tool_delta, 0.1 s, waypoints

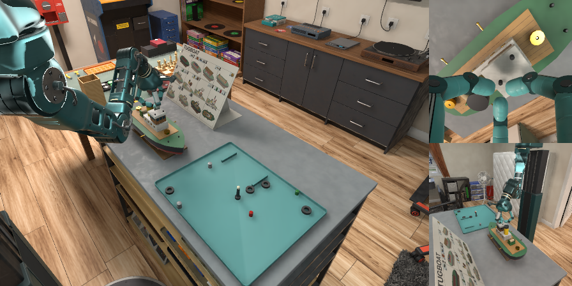R -247 573 954, 3 100 3, -49 4 -87, 16, tips 0 -16 137, 14 8 136, -14 8 136. Base. Camera 1586, 0 63 78, 100 0 0

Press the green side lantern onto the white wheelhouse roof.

R500499489499500500499t500500500i500500500m500500500 B500500500
